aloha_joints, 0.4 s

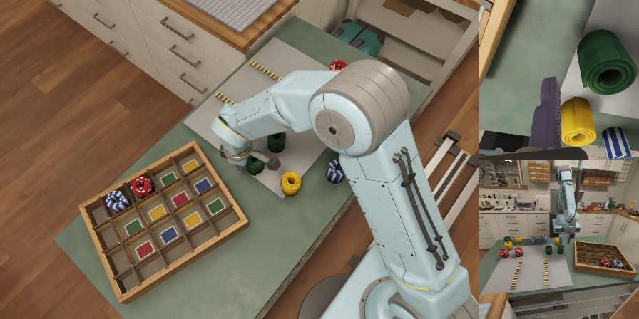R joints 14 38 13 107 -25 42 -32, 553 -43 105, 0 0 -100, 47 -88 0, 66. Torso joints 529. Base. Camera 259 210 910, 34 -29 -89, -75 -66 -7
[0.251, 0.665, 0.230, 1.875, -0.437, 0.733, -0.551, 0.92, 0.529, 0.000, 0.000, 0.000]

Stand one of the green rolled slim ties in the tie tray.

[0.303, 0.668, 0.220, 1.934, -0.433, 0.663, -0.570, 0.92, 0.529, 0.000, 0.000, 0.000]
